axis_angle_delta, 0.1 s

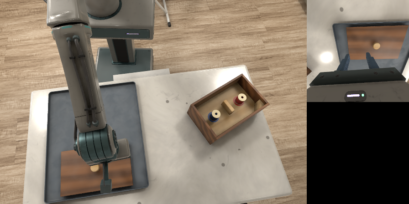R 689 109 98, -1 0 -100, 23 -97 0, 50. Camera 781 224 772, -38 0 -92, -2 100 1

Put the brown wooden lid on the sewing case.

position: 2.3 -4.5 -0.3; rotation: 0.07 -0.31 -0.95 1.8
